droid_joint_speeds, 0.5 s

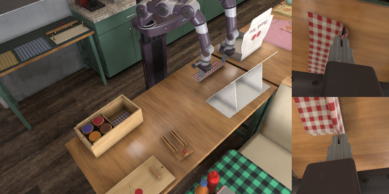R joints -19 76 -3 86 4 28 -77, 454 -44 62, -13 -1 -99, 99 3 -13, 2. L joints 2 62 22 79 0 24 90, 447 204 63, -12 -1 -99, 99 3 -12, 2. Torso joints 854. Base. Camera 1223 -981 1092, -60 36 -71, 60 79 -10

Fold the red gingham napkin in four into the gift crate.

[0.04, 0.30, -0.09, -0.43, -0.02, 0.25, -0.01, 0.97, -0.01, 0.31, -0.15, -0.36, -0.01, 0.22, 0.01, 0.97, 0.000, 0.000, 0.000, 0.000]
